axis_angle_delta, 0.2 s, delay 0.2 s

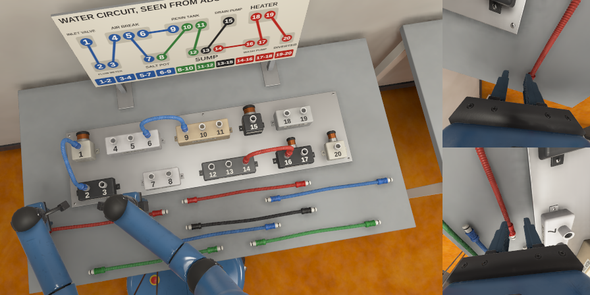R 380 49 58, 3 -14 -99, 100 -4 3, 33. L 399 373 65, 8 19 -98, -99 -11 -10, 33. Base. Camera 270 -198 1361, 21 -4 -98, -16 -99 0

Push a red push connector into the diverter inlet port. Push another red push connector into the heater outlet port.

right position: -2.0 -2.8 0.2; rotation: -0.98 0.12 0.13 14.1
left position: -3.3 1.7 -0.3; rotation: 0.84 0.42 -0.35 13.5
base: 0.0 0.0 0.0
